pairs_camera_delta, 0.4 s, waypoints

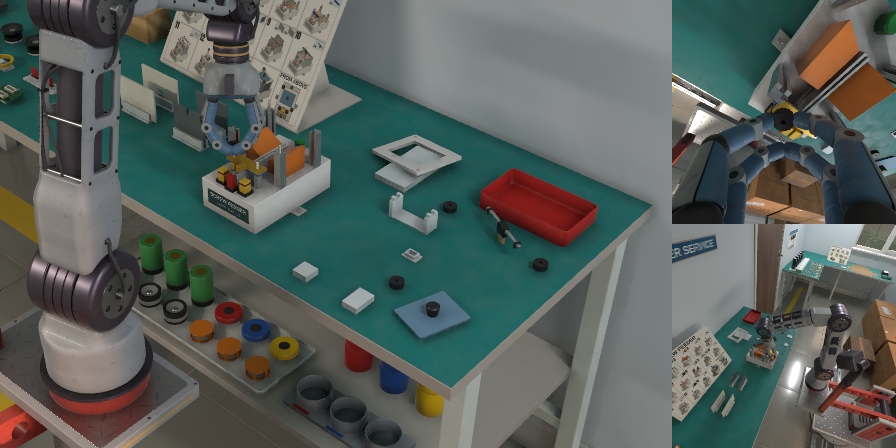R -175 -132 1807, -2 93 37, 100 1 1, 18, tips 18 -17 145, 18 17 145, -18 5 141, -18 -5 141. Base. Camera 1100, 2 -80 -59

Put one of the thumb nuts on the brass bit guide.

position x=-5 y=+0 z=+1 rotation rx=-0.7 ry=+13.3 rz=+10.2 grip=-15 thumb thumb_x=+0 thumb_y=+20 thumb_z=-9 index index_x=+0 index_y=-30 index_z=-15 middle middle_x=+0 middle_y=-17 middle_z=-9 ring ring_x=+0 ring_y=+17 ring_z=-9 | base forward=+0 left=+0 turn_left=+0.0
